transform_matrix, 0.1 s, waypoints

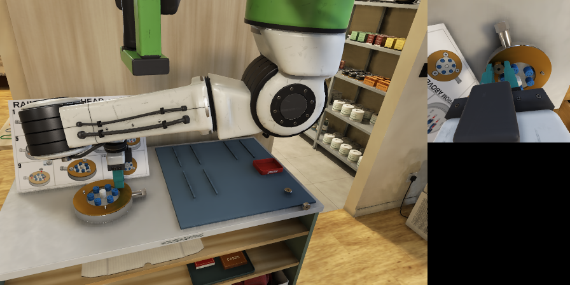R 775 212 909, 0 -1 -100, -98 18 -1, 25. Base. Camera -5 287 1463, 78 -41 -47, -43 -90 7
matrix: -0.176 -0.984 0.004 0.775 -0.984 0.176 -0.006 0.212 0.005 -0.005 -1.000 0.909; gripper: 0.025
base: 0.000 0.000 0.000

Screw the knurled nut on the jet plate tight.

matrix: -0.236 -0.972 0.005 0.775 -0.972 0.236 0.004 0.212 -0.006 -0.004 -1.000 0.907; gripper: 0.015
base: -0.001 0.000 0.000
